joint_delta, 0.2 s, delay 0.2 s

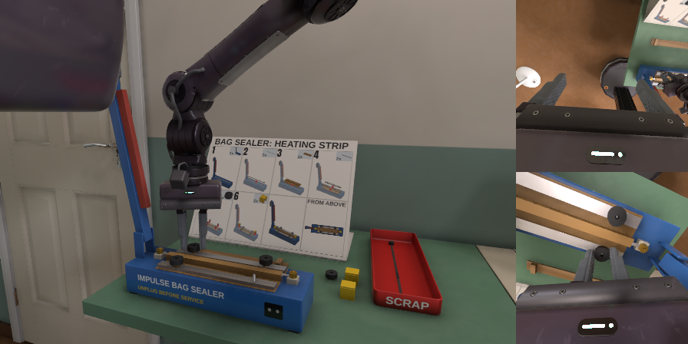R joints 93 12 -122 100 -58 -3 -27, 393 -25 89, 0 0 -100, -40 92 0, 24. L joints 140 43 -131 96 -84 33 131, 495 289 402, 0 0 -100, 0 -100 0, 110. Torso joints 821. Base. Camera -130 -349 341, 92 33 -18, 34 -94 0

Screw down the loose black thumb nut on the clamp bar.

R434534579490429450932497 L500501500501500500500500 B500500500
